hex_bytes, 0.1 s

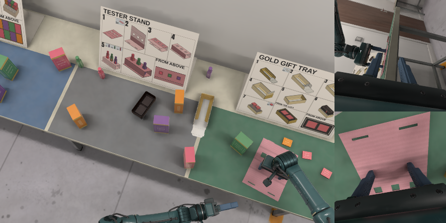R 422 1430 268, 0 100 0, -88 0 47, 77. L 265 1448 136, 98 0 20, 0 100 0, 39. Base. Camera 1445, 0 94 35, 100 0 0

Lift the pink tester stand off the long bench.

8547F38007F28017C14CD800800800800800800A46800800800
